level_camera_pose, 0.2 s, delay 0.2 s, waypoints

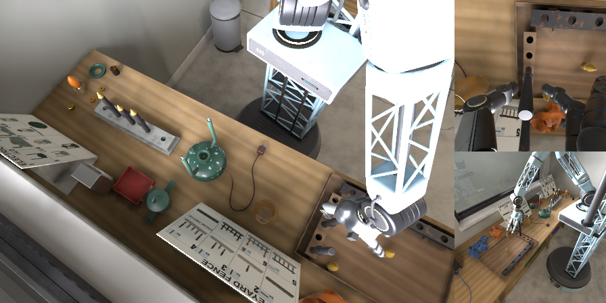R 298 797 73, 0 100 0, 86 0 -52, 46, tips 0 -36 176, 30 123 159, 0 34 178, -30 125 157. Base. Camera 974, -6 93 36, 100 6 0
R574699268500600500586500448046t500500500i500500500m500500500r500500500 B500500500

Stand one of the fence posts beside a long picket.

R574707268500600500586500448046i500503498
